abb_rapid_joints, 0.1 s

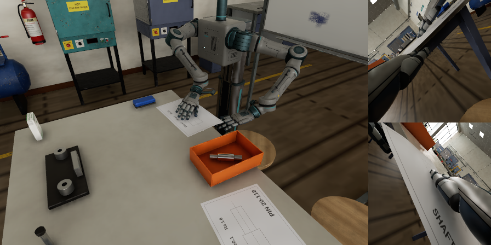R joints 93 -18 62 73 19 62 -108, 523 287 835, 36 5 -93, 77 55 33, 26, tips 55 105 73, 27 141 91, 5 150 97, -17 142 93, -40 120 81. L joints 101 121 53 107 -30 -34 -73, 392 461 795, 32 -14 -94, -86 37 -35, 26, tips 56 -104 74, 26 -140 92, 5 -149 97, -18 -142 92, -39 -120 81. Torso joints 772. Camera 1102 1032 1492, -48 -65 -59, -80 60 -2
T_ROB_R: MoveAbsJ [93.3,-18.2,61.9,72.7,19.0,61.5,-108.0], vmax, fine, tool0;
T_ROB_R: g_MoveTo 25.9;
T_ROB_R: Set_thumb [54.7,104.7,73.5];
T_ROB_R: Set_index [26.8,141.2,91.1];
T_ROB_R: Set_middle [4.6,149.9,96.9];
T_ROB_R: Set_ring [-17.4,141.7,92.7];
T_ROB_R: Set_little [-39.5,120.0,81.0];
T_ROB_L: MoveAbsJ [101.3,120.7,52.6,107.3,-30.2,-33.6,-72.7], vmax, fine, tool0;
T_ROB_L: g_MoveTo 26.1;
T_ROB_L: Set_thumb [55.9,-103.8,74.4];
T_ROB_L: Set_index [26.3,-140.4,91.6];
T_ROB_L: Set_middle [4.6,-149.4,96.8];
T_ROB_L: Set_ring [-17.6,-142.4,91.8];
T_ROB_L: Set_little [-39.5,-120.4,81.0];
Set_torso [772.2];

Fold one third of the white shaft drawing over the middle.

T_ROB_R: MoveAbsJ [93.1,-18.6,61.7,72.1,19.6,61.4,-108.7], vmax, fine, tool0;
T_ROB_R: g_MoveTo 27.5;
T_ROB_R: Set_thumb [55.9,102.5,76.7];
T_ROB_R: Set_index [26.9,141.3,91.3];
T_ROB_R: Set_middle [4.5,149.9,96.9];
T_ROB_R: Set_ring [-17.6,141.5,92.9];
T_ROB_L: MoveAbsJ [99.7,118.5,55.9,107.8,-31.0,-32.4,-69.2], vmax, fine, tool0;
T_ROB_L: g_MoveTo 26.0;
T_ROB_L: Set_thumb [56.0,-103.2,75.0];
T_ROB_L: Set_index [26.4,-140.3,91.8];
T_ROB_L: Set_middle [4.5,-149.4,96.9];
T_ROB_L: Set_ring [-17.6,-142.6,91.7];
T_ROB_L: Set_little [-39.5,-119.8,81.4];
